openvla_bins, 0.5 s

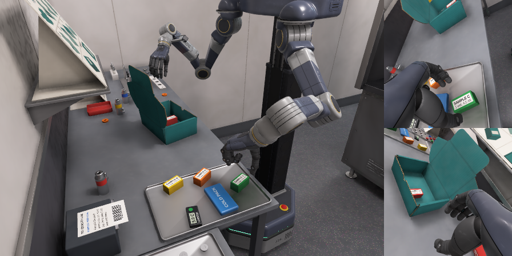R -143 -259 1263, -2 95 32, -27 30 -92, 52, tips 15 13 124, 21 80 125, 4 80 125, -13 81 122, -27 83 109. L 146 111 769, 4 87 50, 75 31 -59, 61, tips 15 -9 125, 23 -85 126, 6 -85 125, -10 -40 66, -21 -39 60. Base. Camera 570, -4 -87 -50

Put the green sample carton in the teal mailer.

128 128 128 128 128 128 138 128 128 128 128 128 128 128 128 128 128 128 128 128 128 128 126 145 139 128 137 133 139 128 123 128 128 133 128 128 133 128 128 128 128 128 128 128 128 128 128
